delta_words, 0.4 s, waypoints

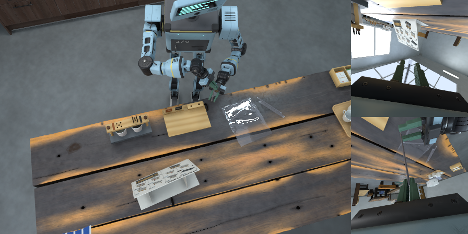R 255 1611 909, 63 72 -29, 42 -1 91, 5. L 257 1795 919, -43 0 -90, 90 0 -43, 26. Base. Camera 2741, 0 92 40, 100 0 0

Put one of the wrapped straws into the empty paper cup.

R left 14 up 1 near 3 cw 2 close 5 L right 5 away 10 close 1
